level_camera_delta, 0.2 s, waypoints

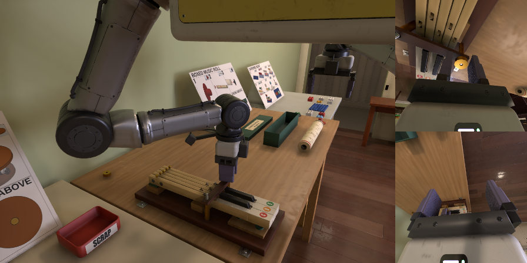R 397 184 777, 0 100 0, 84 0 -54, 94. L 77 362 601, 0 100 -1, 30 1 95, 34. Camera 455, -1 37 93, 100 1 0

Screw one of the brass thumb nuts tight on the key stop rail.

L500500500500501500497
